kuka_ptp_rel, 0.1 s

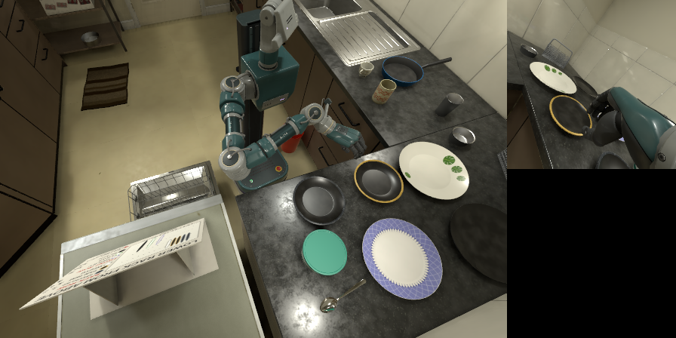R joints 87 26 -73 123 36 -71 64, 505 131 989, 42 30 -86, 70 50 52, 26, tips 15 26 124, 21 67 125, 4 67 125, -12 67 122, -27 69 109. Torso joints 531. Base. Camera 769 -432 1729, -43 22 -88, 45 89 1

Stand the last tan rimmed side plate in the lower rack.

PTP_REL {A1 -0.03, A2 -0.15, A3 -0.02, A4 -0.14, A5 -0.07, A6 0.00, A7 0.00}
